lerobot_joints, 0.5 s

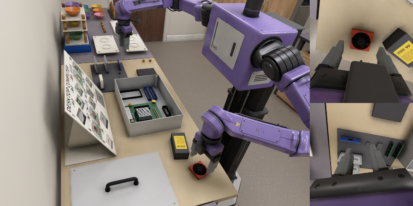R joints 72 83 105 101 -58 -106 31, 459 -453 167, 0 1 -100, -36 93 1, 40. L joints 155 114 4 134 -86 -109 88, 327 324 62, 0 0 -100, 26 -97 0, 80. Torso joints 787. Base. Camera 702 753 740, -28 -73 -62, -95 30 8
{"right_j1.pos": 71.9, "right_j2.pos": 83.0, "right_j3.pos": 105.3, "right_j4.pos": 101.2, "right_j5.pos": -58.3, "right_j6.pos": -106.4, "right_j7.pos": 30.9, "right_grip.pos": 43, "left_j1.pos": 155.2, "left_j2.pos": 113.8, "left_j3.pos": 3.9, "left_j4.pos": 134.5, "left_j5.pos": -85.9, "left_j6.pos": -109.2, "left_j7.pos": 88.4, "left_grip.pos": 85, "t1.pos": 787.2, "forward.pos": 0.0, "left.pos": 0.0, "turn_left.pos": 0.0}

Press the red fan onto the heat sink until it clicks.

{"right_j1.pos": 72.8, "right_j2.pos": 83.9, "right_j3.pos": 104.8, "right_j4.pos": 98.0, "right_j5.pos": -58.1, "right_j6.pos": -107.0, "right_j7.pos": 30.1, "right_grip.pos": 43, "left_j1.pos": 155.3, "left_j2.pos": 113.7, "left_j3.pos": 3.9, "left_j4.pos": 134.5, "left_j5.pos": -85.9, "left_j6.pos": -109.3, "left_j7.pos": 88.5, "left_grip.pos": 85, "t1.pos": 787.2, "forward.pos": 0.0, "left.pos": 0.0, "turn_left.pos": 0.0}
